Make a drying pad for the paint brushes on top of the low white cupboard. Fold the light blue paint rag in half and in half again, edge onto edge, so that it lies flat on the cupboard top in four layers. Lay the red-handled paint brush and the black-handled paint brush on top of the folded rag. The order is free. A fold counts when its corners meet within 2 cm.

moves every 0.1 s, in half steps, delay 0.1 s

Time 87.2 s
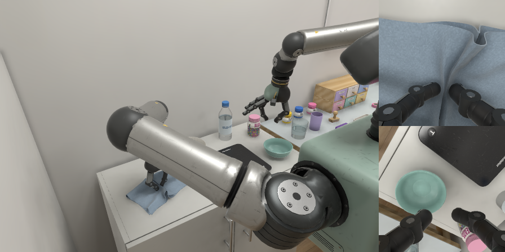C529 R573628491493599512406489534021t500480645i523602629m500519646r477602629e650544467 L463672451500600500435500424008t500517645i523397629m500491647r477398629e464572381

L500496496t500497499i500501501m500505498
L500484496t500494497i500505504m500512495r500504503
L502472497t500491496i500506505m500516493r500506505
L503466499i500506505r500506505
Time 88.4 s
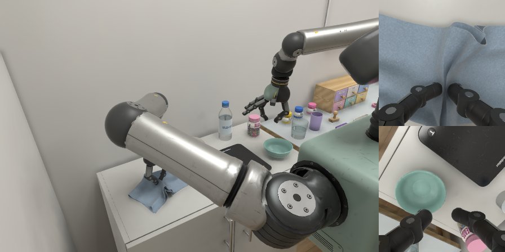C529 R573628491493599512406489534021t500480645i523602629m500519646r477602629e651544467 L463665451501600500435500424004t500515645i523414642m500493647r477415642e465568380

L499498497r500506503
Li500499499
Li500498499
Li500499499
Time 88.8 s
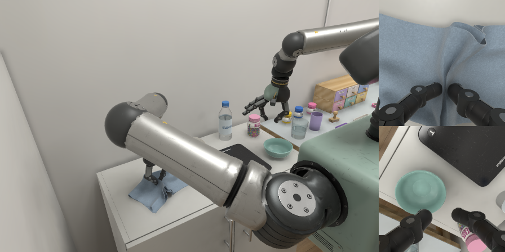C529 R573628491493599512406489534021t500480645i523602629m500519646r477602629e651544467 L463665450501600500435500424004t500515645i523416643m500493647r477422645e465568380

hold
Li500499499
L503490499i500502501
L504480500i500503501
L507468504
L509456508i500503501
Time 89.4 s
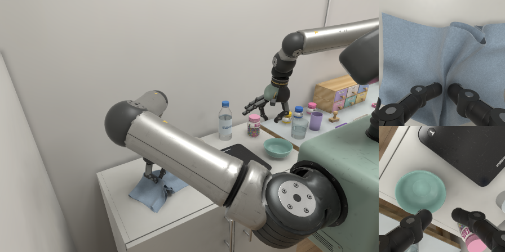C529 R573628491493599512406490534021t500480645i523602629m500519646r477602629e651544467 L463662451501600500435500424004t500515645i523418643m500493647r477422645e465567380

L513444513i500504502e520470514
L518440516e525466517
L522438518
L522438518
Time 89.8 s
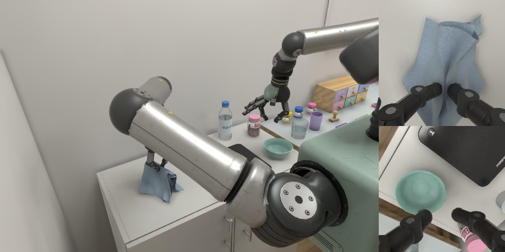C529 R573628491493599512406489534021t500480645i523602629m500519646r477602629e651544467 L466650454500600500435500424004t500515645i523421645m500493647r477422645e468561381

L519444519
L517450515e530472520
L514460511499500502500e530470516
L510470506e524478514
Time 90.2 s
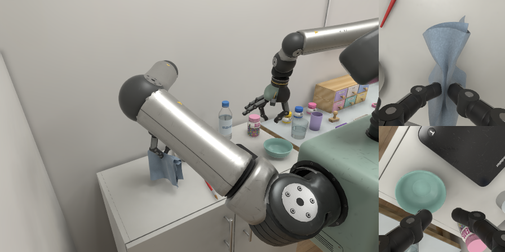C529 R573628491493599512406490534021t500480645i523602629m500519646r477602629e651544467 L470639458500600500435500424004t500515645i523422645m500493647r477422645e474555384

L505486503e514490511
hold
hold
hold
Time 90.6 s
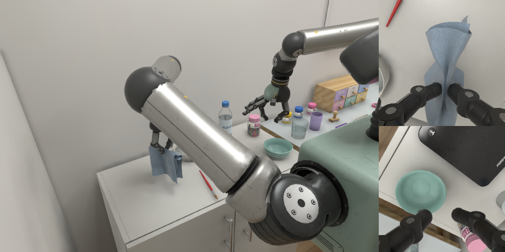C529 R573628491493599512406489534021t500480645i523602629m500519646r477602629e651544467 L470636459500600500435500424004t500515645i523422645m500493646r477422645e477552385

L502498497
hold
hold
hold
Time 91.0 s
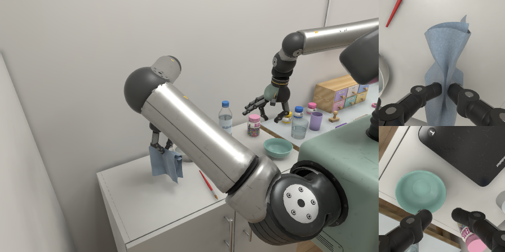C529 R573628491493599512406489534021t500480645i523602629m500519646r477602629e651544467 L471636459500600500435500424004t500515645i523422645m500493646r477422645e477552385

hold
hold
hold
hold
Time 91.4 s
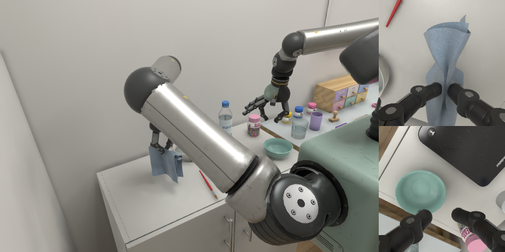C529 R573628491493599512406489534021t500480645i523602629m500519646r477602629e651544467 L471636459500600500435500424004t500515645i523422645m500493646r477422645e477552385

hold
hold
hold
L495510492
L490522485
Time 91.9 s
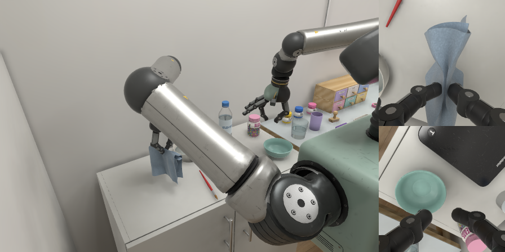C529 R573628491493599512406489534021t500480645i523602629m500519646r477602629e651544467 L470637459500600500435500424004t500515645i523422645m500493646r477422645e477552385

L485532479
L479536473
L474532466
L472524462
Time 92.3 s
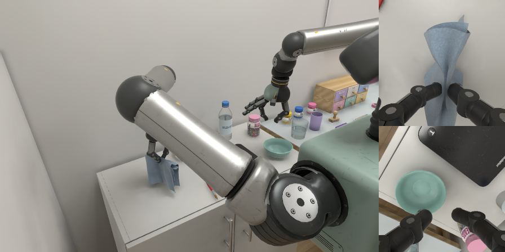C529 R573628491493599512406489534021t500480645i523602629m500519646r477602629e651544467 L466644454500600500435500424004t500515645i523422645m500493646r477422645e472555382

L468520460
L466516459
L466518459
L470522461
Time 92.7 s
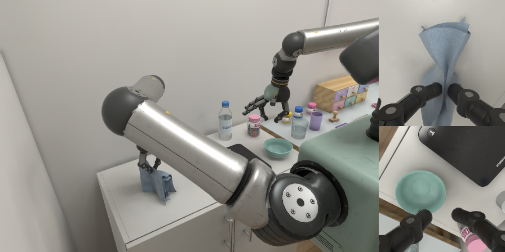C529 R573628491493599512406489534021t500480645i523602629m500519646r477602629e651544467 L459649446500600500435500424004t500515645i523422645m500493646r477422645e467558374

L472528465e486512477
L474532466e486512480
L476532467
L475534468e482528480
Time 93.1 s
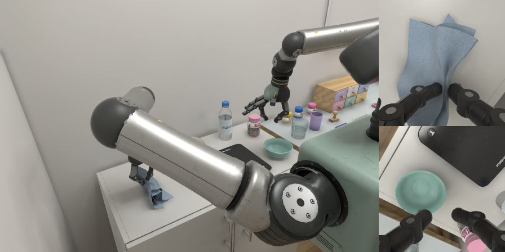C529 R573628491493599512406489534021t500480645i523602629m500519646r477602629e651544467 L453655438500600500435500424004t500515645i523422645m500493646r477422645e463560368

L475538468e479538480
L477538472
L482536475
L486532480e489528491
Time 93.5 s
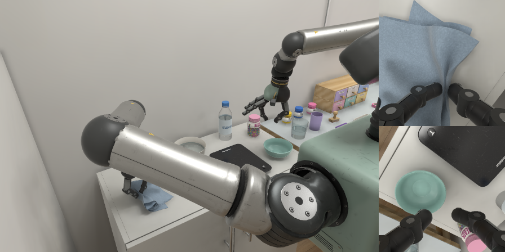C529 R573628491493599512406489534021t500480645i523602629m500519646r477602629e651544467 L447664432500600500435500424004t500515645i523422645m500493646r477422645e459567363

L490524485e489528491
L492518486e491524495
hold
hold
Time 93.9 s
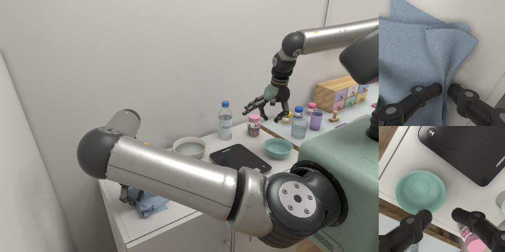C529 R573628491493599512406489534021t500480645i523602629m500519646r477602629e651544467 L445669429500600500435500424004t500515645i523422645m500493646r477422645e456572360

L503498499
hold
L503496499
L505486503
L511476509
